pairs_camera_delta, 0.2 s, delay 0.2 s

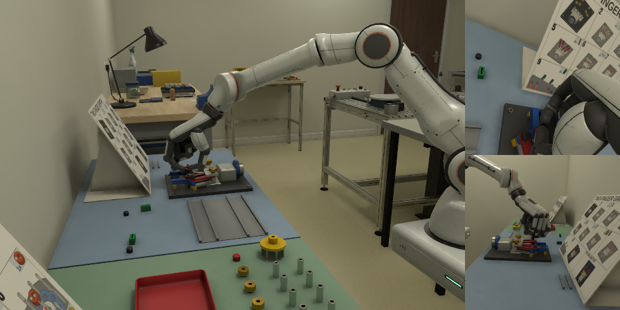R -138 55 1223, 1 97 25, -98 -4 21, 0, tips 24 52 154, 26 81 156, 9 64 89, -14 61 79, -31 60 72. Base. Camera 1264, -2 -96 -28

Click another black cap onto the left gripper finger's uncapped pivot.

position x=+1 y=+3 z=+5 thumb thumb_x=+1 thumb_y=+7 thumb_z=-3 index index_x=+1 index_y=-6 index_z=-3 middle middle_x=+0 middle_y=+0 middle_z=+0 ring ring_x=+0 ring_y=+0 ring_z=+0 little little_x=+1 little_y=+0 little_z=+0 | base forward=+0 left=+0 turn_left=+0.0
